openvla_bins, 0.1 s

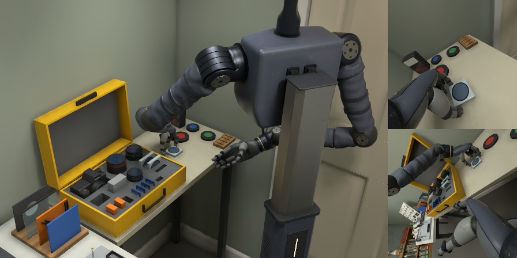R 120 114 1960, -62 48 -63, -69 7 72, 96, tips 15 -12 123, 21 106 124, 4 106 125, -13 107 122, -28 104 102. L -101 82 2276, 11 90 43, -60 41 -69, 40, tips 15 -9 125, 15 -83 126, 6 -44 74, -10 -40 66, -22 -39 60. Base. Camera 1290, 3 -85 -53

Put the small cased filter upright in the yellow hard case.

128 128 128 128 128 128 255 128 128 128 128 128 128 128 128 128 128 128 128 128 128 128 129 128 128 128 128 128 58 128 126 128 128 132 128 128 128 128 128 128 128 128 128 128 128 128 128
